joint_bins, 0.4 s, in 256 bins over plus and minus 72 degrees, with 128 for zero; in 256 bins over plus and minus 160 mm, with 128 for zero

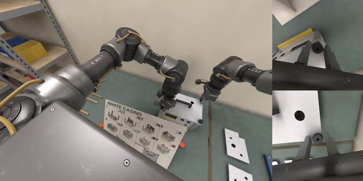R joints 94 3 -131 53 -59 27 -136, 657 -158 157, 0 -1 -100, 98 21 0, 32. L joints 91 6 -108 96 -72 -1 145, 479 51 156, 0 0 -100, 57 82 0, 32. Torso joints 886. Base. Camera 116 37 726, 54 31 -78, 49 -87 0

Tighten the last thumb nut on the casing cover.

128 128 128 128 128 128 128 31 128 128 128 128 128 128 128 32 128 128 128 128
